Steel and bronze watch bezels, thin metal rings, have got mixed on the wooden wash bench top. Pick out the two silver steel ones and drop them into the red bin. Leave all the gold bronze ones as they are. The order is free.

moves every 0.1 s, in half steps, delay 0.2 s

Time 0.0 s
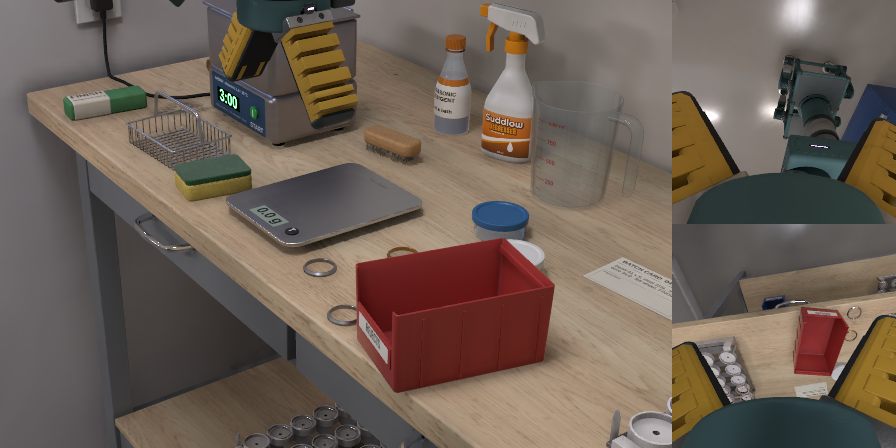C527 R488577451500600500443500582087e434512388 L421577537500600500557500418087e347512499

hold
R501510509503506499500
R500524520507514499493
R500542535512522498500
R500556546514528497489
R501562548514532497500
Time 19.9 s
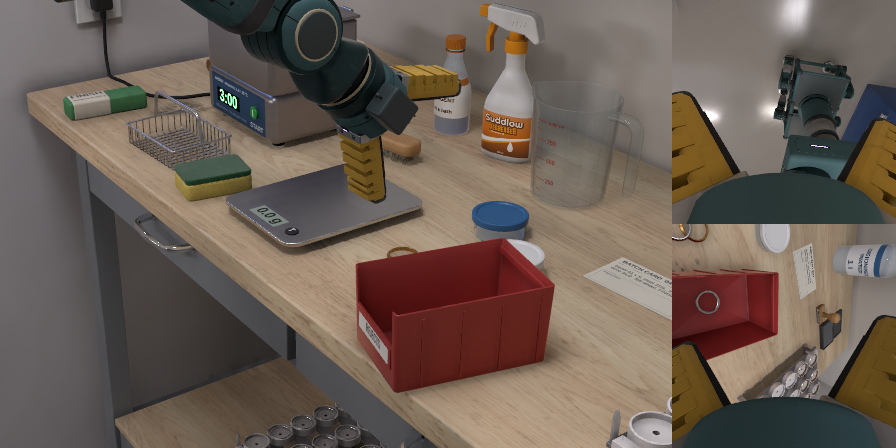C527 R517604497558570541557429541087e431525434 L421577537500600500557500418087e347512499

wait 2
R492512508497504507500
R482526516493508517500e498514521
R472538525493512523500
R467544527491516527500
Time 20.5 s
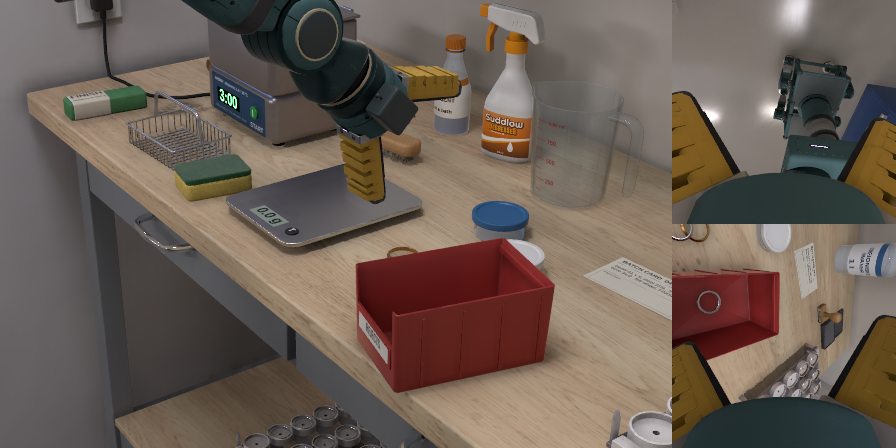C527 R516606498556573539561432540087e431527437 L421577537500600500557500418087e347512499

R463546530490516528500
R463548530489516530500
R466548529489518530500
R469546528489518530500
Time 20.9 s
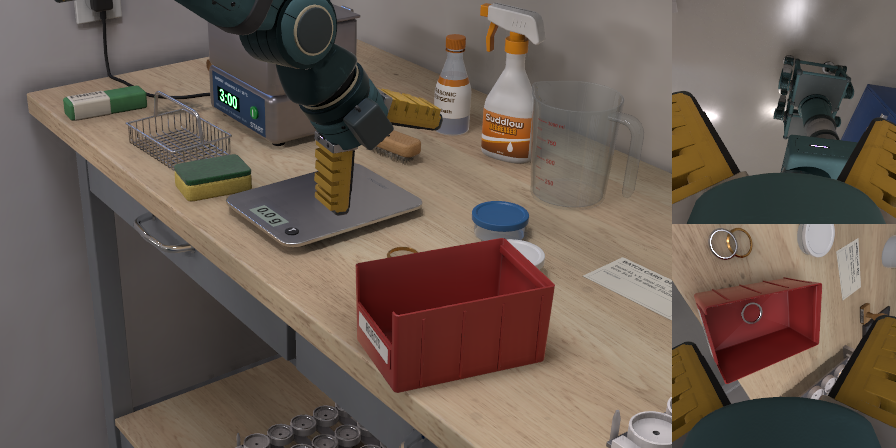C527 R508615504544585527577448537087e430533445 L421577537500600500557500418087e347512499

R472544525490516528500
R473544523489516530500
R478542521489516530500
R481542520489516530500
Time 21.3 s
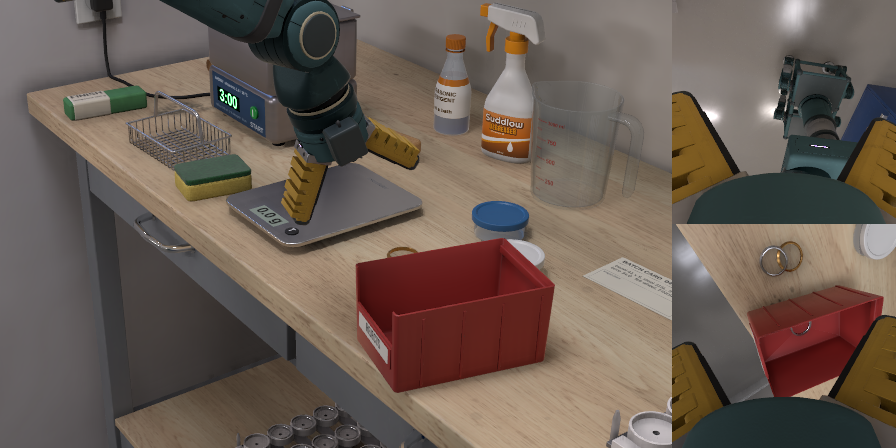C527 R502625510527595515590469530087e433542452 L421577537500600500557500418087e347512499

R480552522491516527500
R478566526492516525500
R485582526492514525500
R493590523492512525500
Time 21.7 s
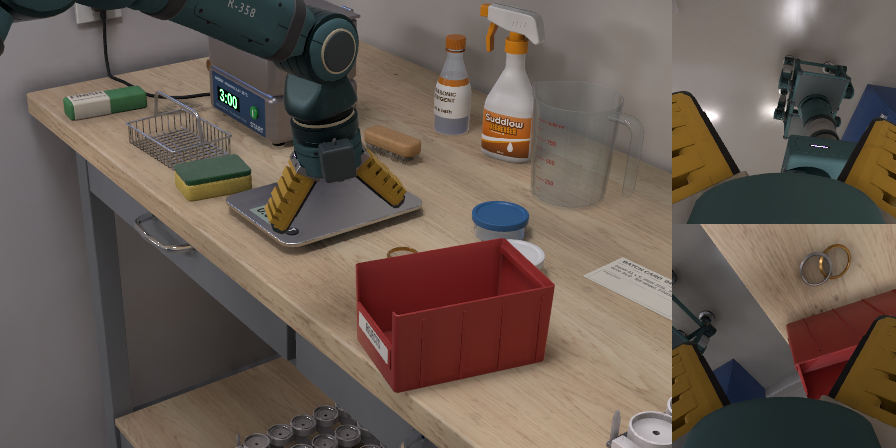C527 R497636514508600506598491520087e438556458 L421577537500600500557500418087e347512499

R500580515494510519500
R503554508497508512500
R501526503498504506500
R502508501499502502500
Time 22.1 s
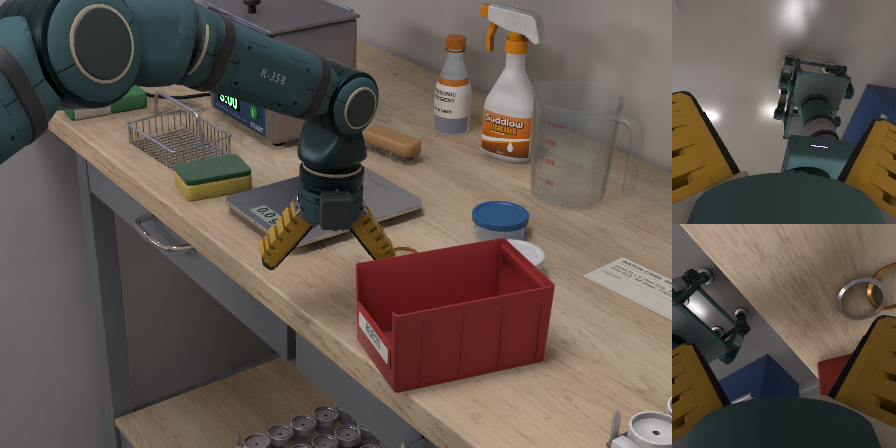C527 R496653519493600500599507511087e446575461 L421577537500600500557500418087e347512499

R503500499
hold
hold
R501512503
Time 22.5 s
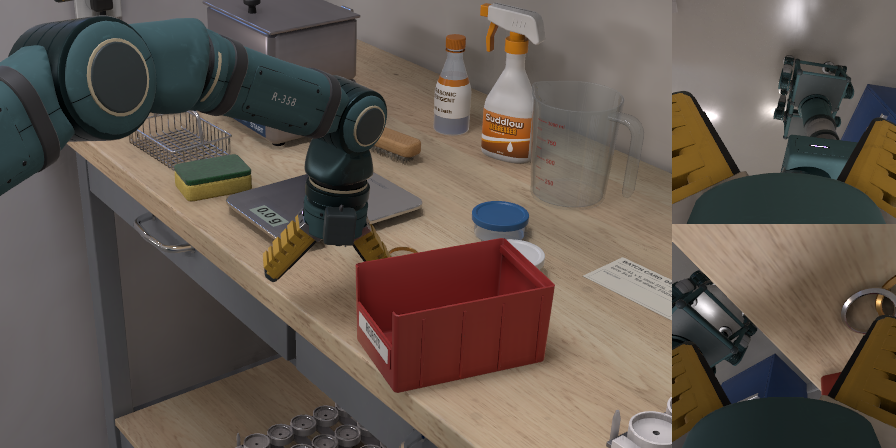C527 R496655519491600499599509509087e446576461 L421577537500600500557500418087e347512499

R503526503
R505534504
R503532503
R501526503
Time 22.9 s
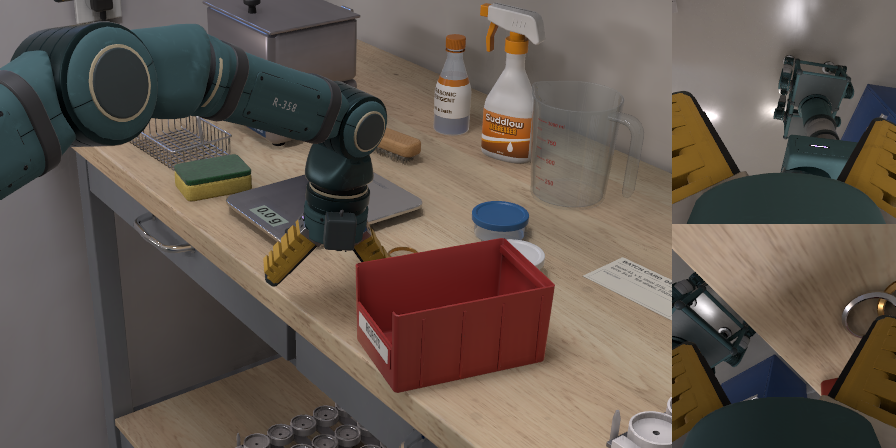C527 R496658519491600499599509509087e447580462 L421577537500600500557500418087e347512499

R498518499
R490510498
R479508498500498500500
R471506496501496498500
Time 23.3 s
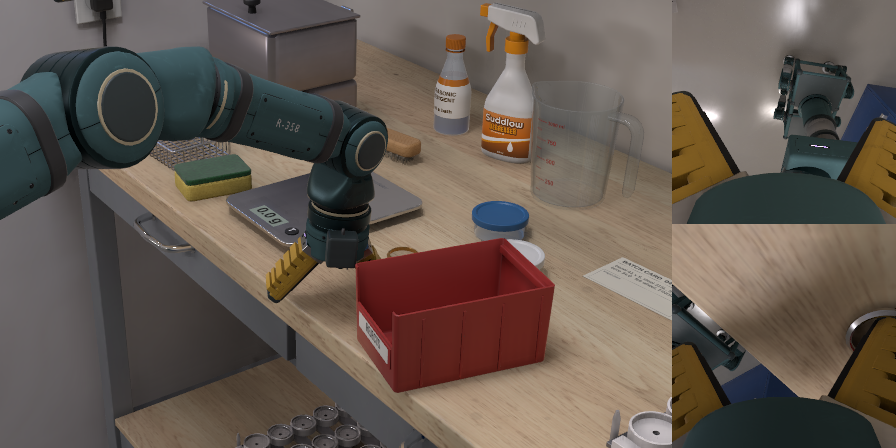C527 R496662520492600499599508510087e447582462 L421577537500600500557500418087e347512499

R466506494500494496500
R476506494500494496500
hold
hold
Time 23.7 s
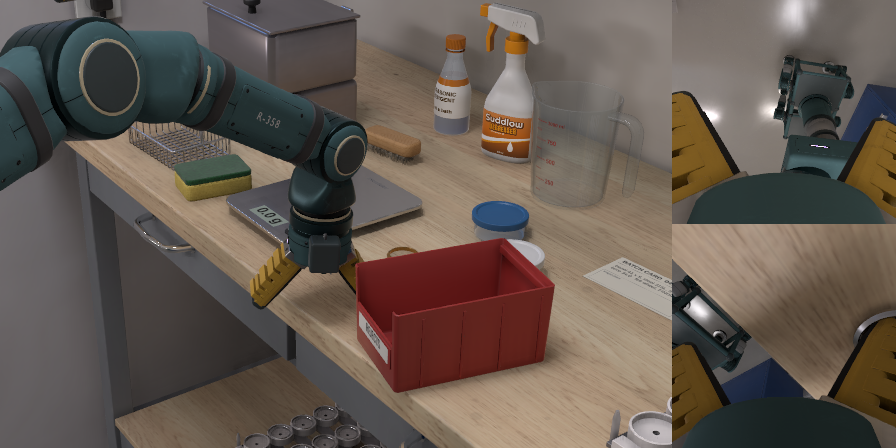C527 R491663519495600499599505513087e442575464 L421577537500600500557500418087e347512499

R498502499
hold
R496502498
R486508492502488496500
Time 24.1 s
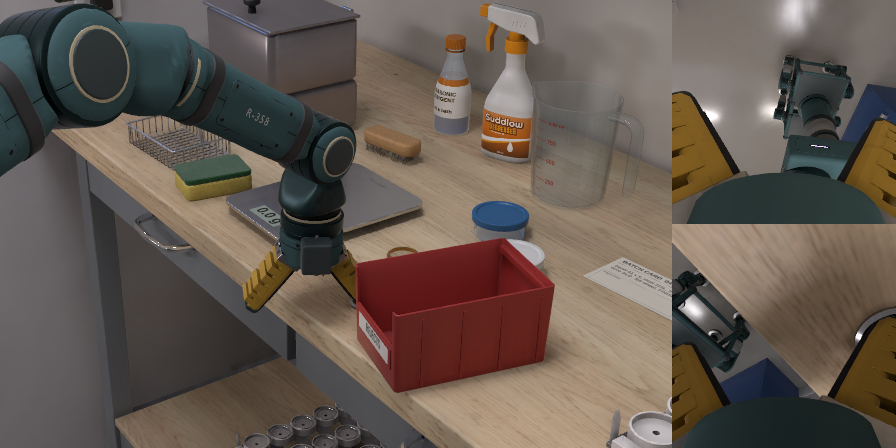C527 R490664518496600500599504514087e442575464 L421577537500600500557500418087e347512499

R474516485503476488500
R464518483503468484500
R464516483504468484500
R466516483506466485500
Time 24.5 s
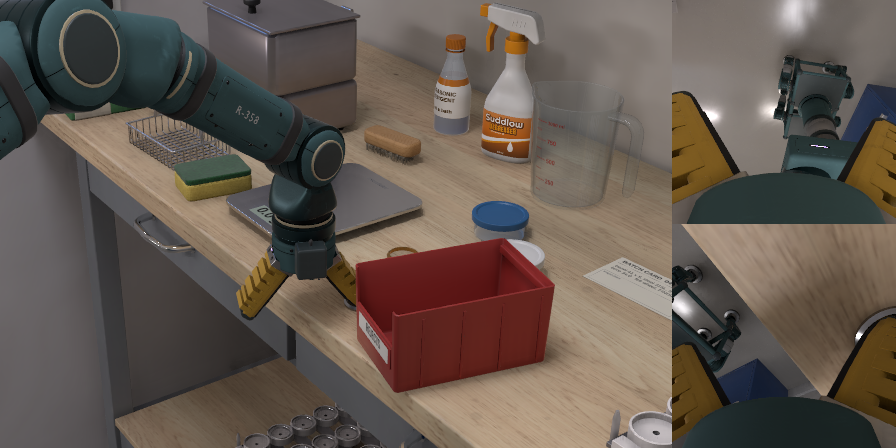C527 R487665516503600501597497525087e437568464 L421577537500600500557500418087e347512499

R468516484506466485500
R467516486506468485500
R469514487508468486485
R478510491505478493500
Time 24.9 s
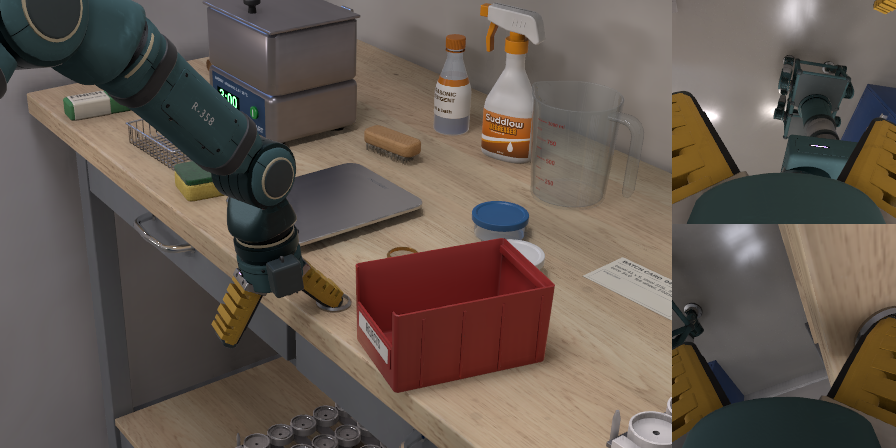C527 R481667513515598509587482546087e431560464 L421577537500600500557500418087e347512499

R489506495502492496465
R504498506507498490500
R514492513516498478460
R517494511517500475460
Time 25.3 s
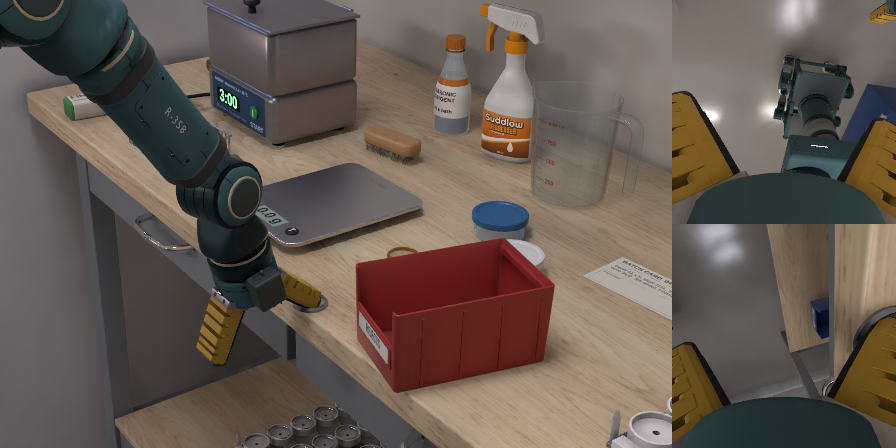C527 R478668511522596515579473555085e429556463 L421577537500600500557500418087e347512499

R516504509517500475460
R516508509517500475470
R512508507517500475481
R516506509517502475500
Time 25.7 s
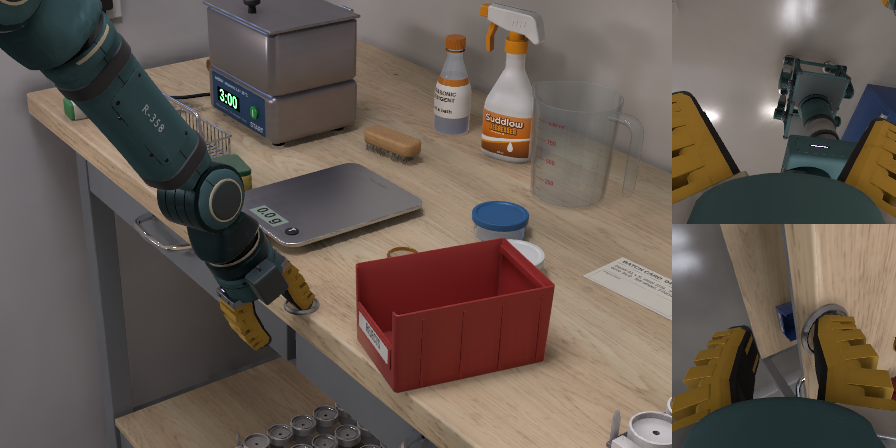C527 R483664515541586530570449550021e423556465 L421577537500600500557500418087e347512499

R517500511517502475500
R516500509511500483490
hold
hold
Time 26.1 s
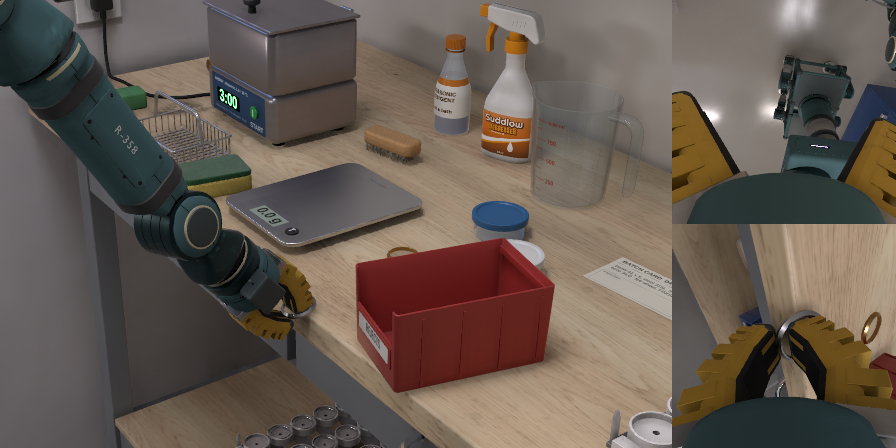C527 R485664516556572540559431542008e417560469 L421577537500600500557500418087e347512499

R504504502500500500500
R504494502
R506476502
R516458509
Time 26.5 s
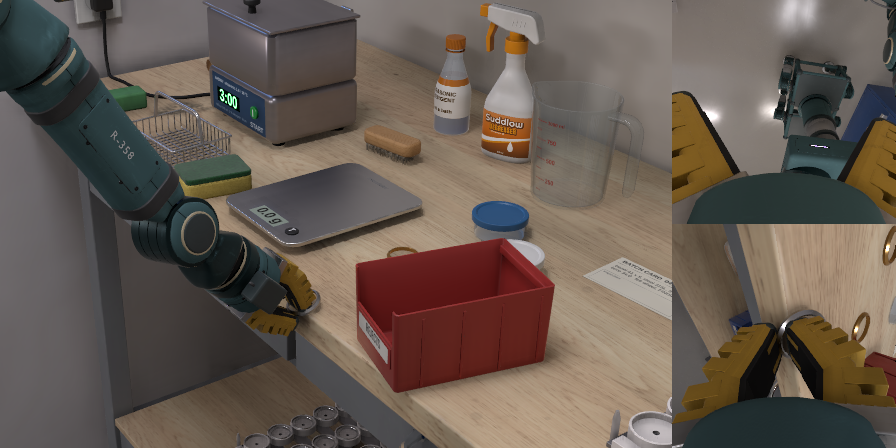C527 R485663517557571541558430541005e417560469 L421577537500600500557500418087e347512499

R529442519
R542442529
R551450534
R542466529
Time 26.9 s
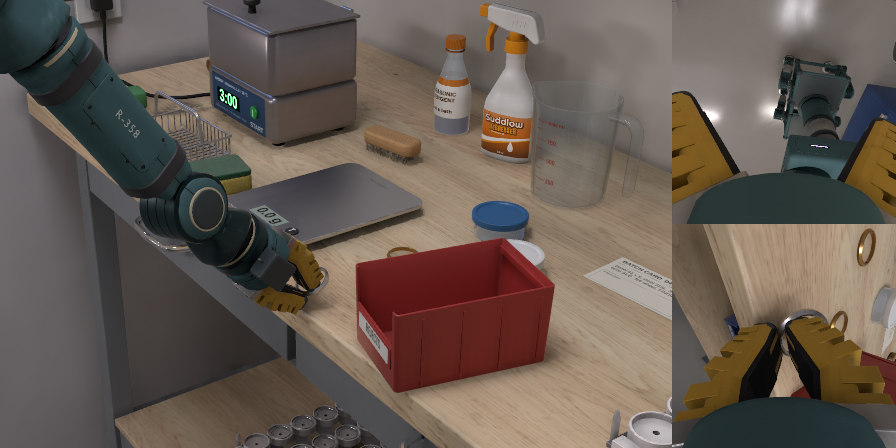C527 R490654520557571541558430541003e419555466 L421577537500600500557500418087e347512499

R520484515
hold
hold
hold
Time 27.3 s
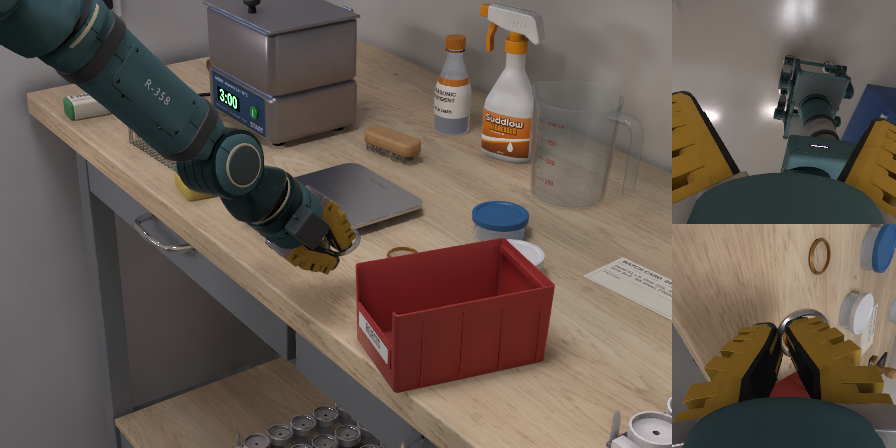C527 R496648524557572541559430541003e421555466 L421577537500600500557500418087e347512499

R514480488
R527456477
R537438470
R543434466
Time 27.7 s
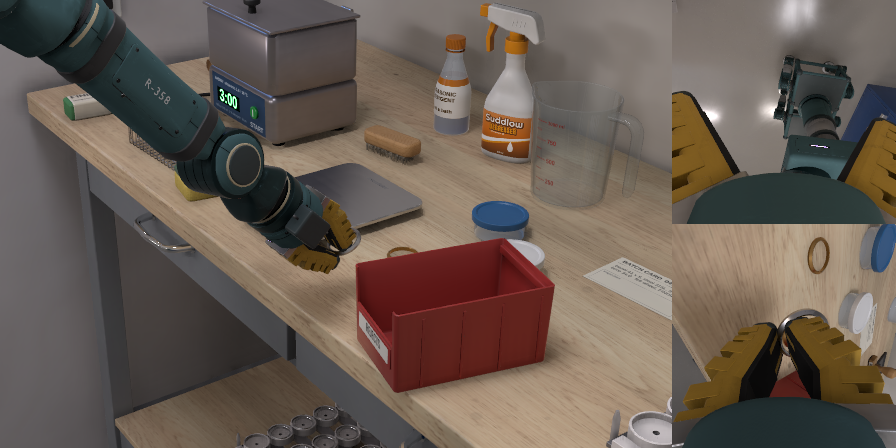C527 R498645523557571541558430541003e423552463 L421577537500600500557500418087e347512499

R552440459501500498500
R558452455
R565474449
R569492444
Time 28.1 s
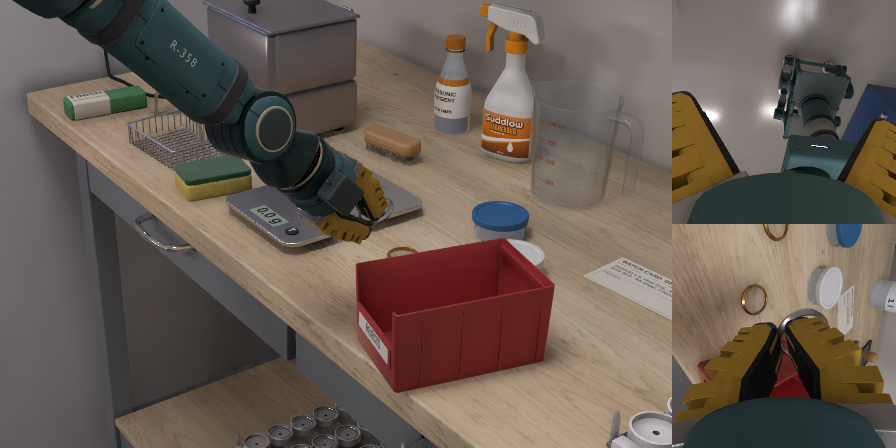C527 R508632515558571541558429541003e431542453 L421577537500600500557500418087e347512499

R570506443
R569510444
R559510453
R540508467
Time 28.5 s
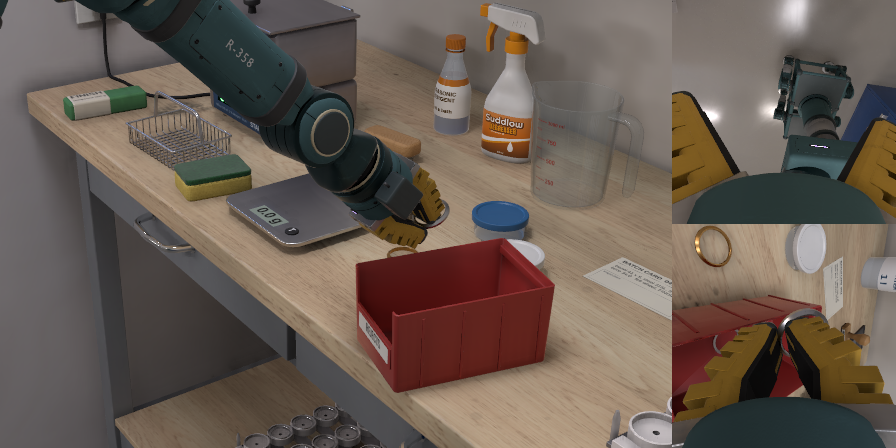C527 R523631503558571541558429541003e445542443 L421577537500600500557500418087e347512499

R520504483
R506500496
hold
hold
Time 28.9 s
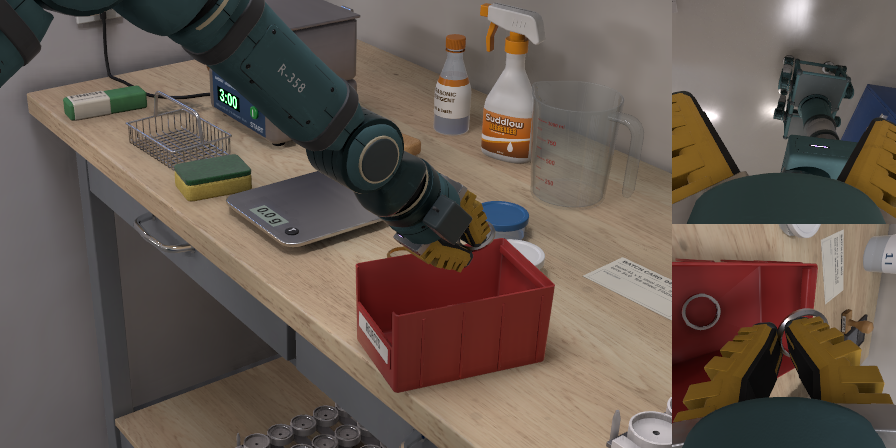C527 R530632498557571541558429541003e451543439 L421577537500600500557500418087e347512499

R500500500500500500516
hold
hold
hold
hold
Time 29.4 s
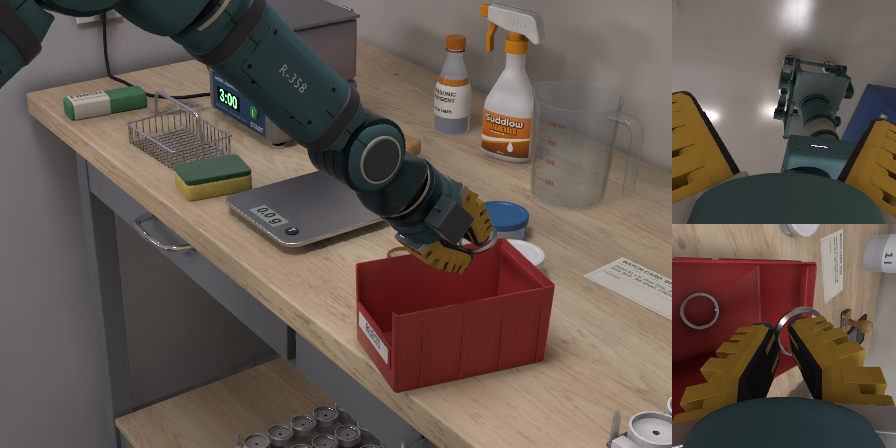C527 R530632498558571541558429541025e451543439 L421577537500600500557500418087e347512499

hold
R493478497
R485452494500500500512
R476430496
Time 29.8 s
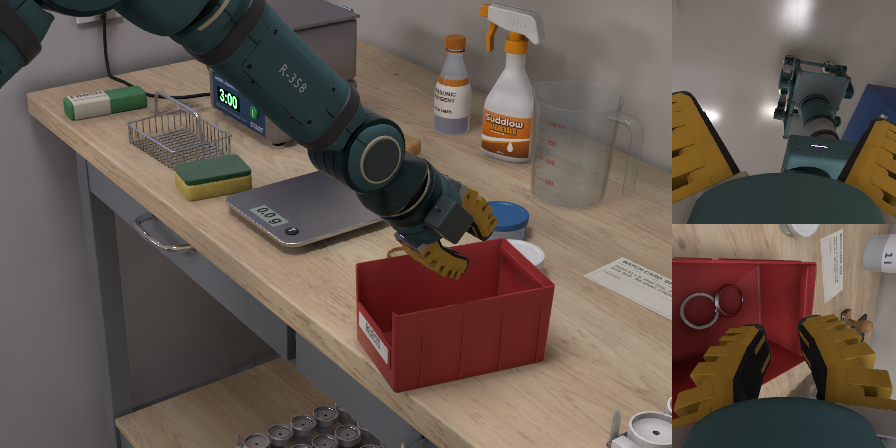C527 R530631497557571541558429541024e450542439 L421577537500600500557500418087e347512499

R467420497500500500540
R456416501500500500540
R453424504498500499540
R461440505498500499540
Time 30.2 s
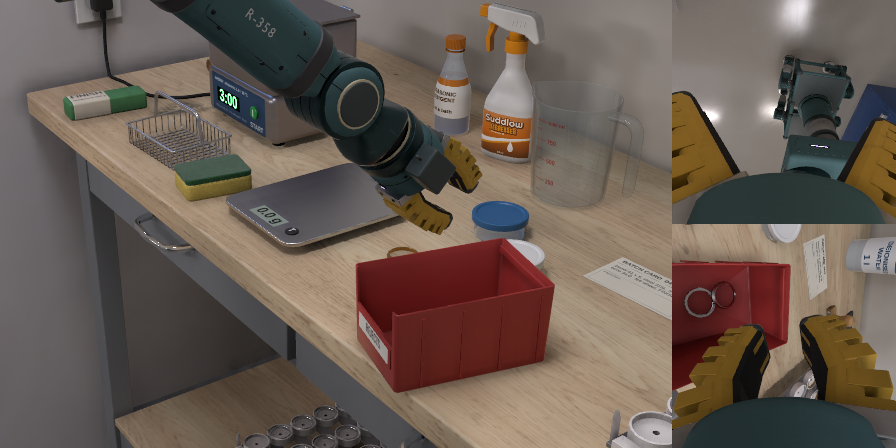C527 R523614497558570542558429541047e440531435 L421577537500600500557500418087e347512499

R472458504
R488480502
R497494501
hold
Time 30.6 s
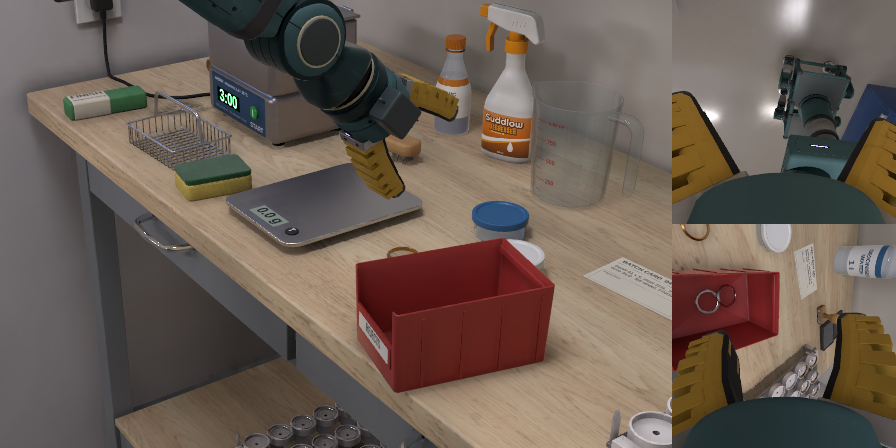C527 R517605497558570541557429541080e432525434 L421577537500600500557500418087e347512499

hold
hold
hold
R500500500
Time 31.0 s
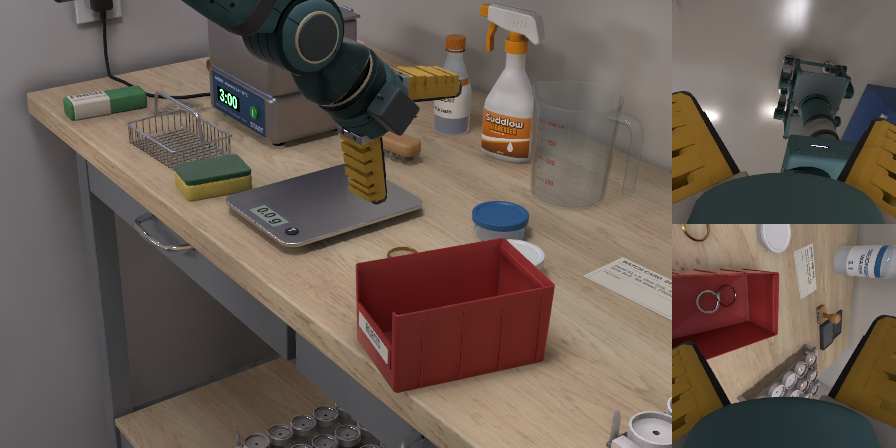C527 R517605497558571541557429541087e432525434 L421577537500600500557500418087e347512499

hold
hold
hold
hold
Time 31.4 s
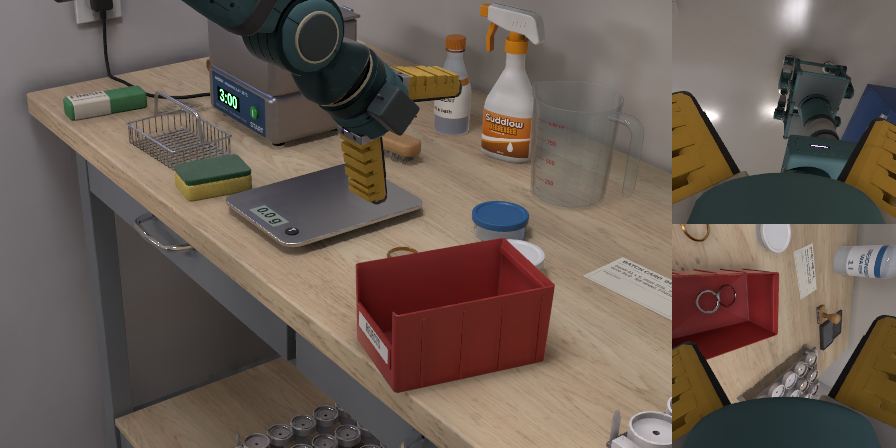C527 R517605497558571541557429541087e432525434 L421577537500600500557500418087e347512499

hold
hold
hold
hold
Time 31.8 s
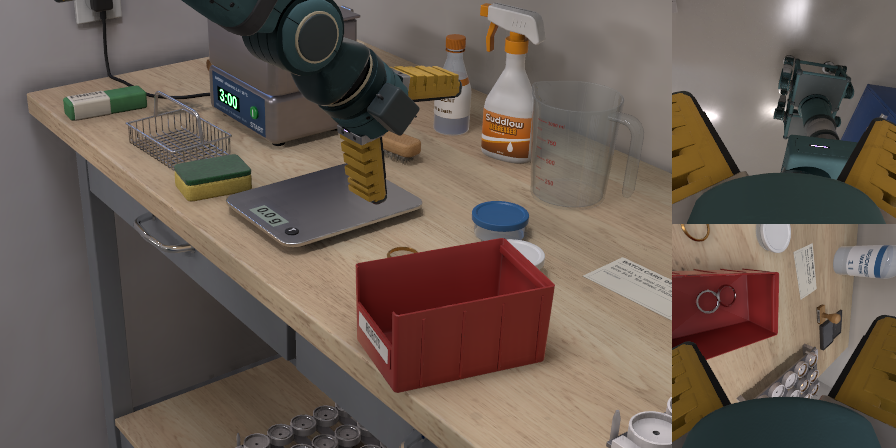C527 R517605497558571541557429541087e432525434 L421577537500600500557500418087e347512499

done
